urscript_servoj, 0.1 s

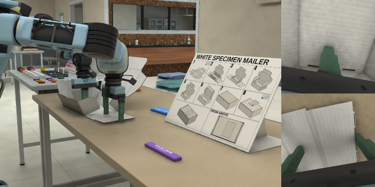R joints 107 47 -102 105 81 -73 59, 476 -231 19, 0 3 -100, 2 -100 -3, 110. L joints 123 17 -125 95 -80 50 -24, 486 62 16, 0 -13 -99, -100 8 -1, 0. Torso joints 422. Base. Camera -138 -1355 331, 54 82 -17, 83 -55 0
servoj([1.8707, 0.8198, -1.7837, 1.8304, 1.4099, -1.2742, 1.0249]) # right
rq_move(0) # right
servoj([2.1554, 0.3040, -2.1883, 1.6532, -1.3992, 0.8695, -0.4122]) # left
rq_move(255) # left
set_torso([0.422])
set_base([0.000, 0.000, 0.0000])

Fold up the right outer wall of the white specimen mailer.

servoj([1.8849, 0.8119, -1.7894, 1.8273, 1.4338, -1.2692, 1.0225]) # right
servoj([2.1226, 0.2984, -2.1975, 1.6316, -1.4059, 0.8509, -0.4240]) # left
rq_move(254) # left
set_torso([0.424])
